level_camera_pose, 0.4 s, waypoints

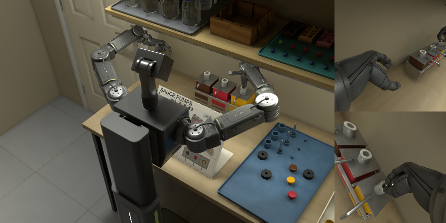R 317 1185 1521, 0 100 0, 23 1 97, 10, tips 12 26 104, 20 49 105, 5 47 105, -8 36 47, -19 36 42. L -82 1148 1778, 39 77 -51, -80 0 -60, 49, tips 13 -8 104, 20 -70 106, 5 -70 106, -8 -34 55, -18 -33 50. Base. Camera 1391, -4 66 75, 100 6 0
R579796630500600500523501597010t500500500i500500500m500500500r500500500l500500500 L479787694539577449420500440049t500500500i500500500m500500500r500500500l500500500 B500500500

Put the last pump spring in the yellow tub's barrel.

R579796630500600500523501597016t500497500i500504500m500503500 Lt500501500
